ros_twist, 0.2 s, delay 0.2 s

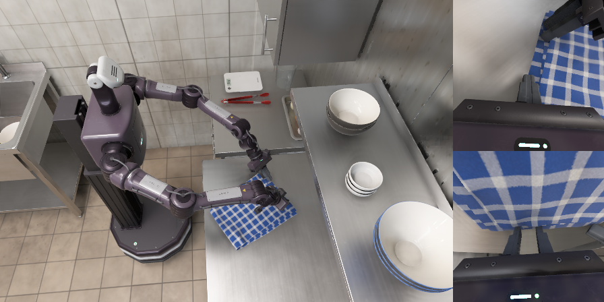R 759 -262 869, 51 33 -80, -54 84 0, 26. L 709 -146 868, 45 -54 -71, -77 -64 0, 0. Camera 463 -913 2172, 3 59 -81, 100 -8 -2

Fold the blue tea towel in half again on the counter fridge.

right_twist: {linear: {x: 0.004, y: 0.002, z: 0.001}, angular: {x: 0.00, y: 0.00, z: 0.00}}
right_gripper: {position: 0.016}
left_twist: {linear: {x: 0.000, y: 0.000, z: 0.000}, angular: {x: 0.00, y: 0.00, z: 0.00}}
left_gripper: {position: 0.000}
